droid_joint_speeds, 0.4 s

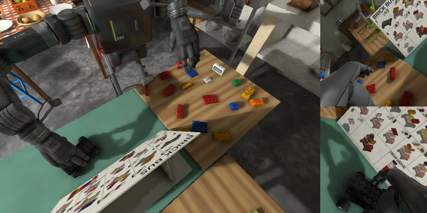R joints 98 72 -93 92 99 -51 -14, 542 -376 33, 0 1 -100, 86 51 1, 60, tips 15 8 125, 24 83 125, 7 83 125, -10 40 66, -21 39 59. L joints 103 33 -60 122 73 -113 79, 425 100 215, 0 0 -100, -100 0 0, 96, tips 15 12 123, 21 -106 124, 4 -106 125, -13 -107 122, -28 -104 102. Torso joints 205. Base. Camera 814 -164 592, -49 23 -84, 43 90 -1

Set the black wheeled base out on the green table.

[0.26, 0.03, -0.12, 0.28, -0.25, -0.08, 0.56, 0.55, 0.002, 0.026, -0.007, -0.001, -0.018, -0.003, -0.002, -0.018, -0.005, 0.000, -0.002, -0.009, 0.002, 0.003, -0.008, 0.00, 0.00, 0.00, 0.00, 0.00, 0.00, 0.00, 0.00, 0.000, 0.000, 0.000, 0.000, 0.000, 0.000, 0.000, 0.000, 0.000, 0.000, 0.000, 0.000, 0.000, 0.000, 0.000, -0.001, 0.000, 0.000, 0.000]
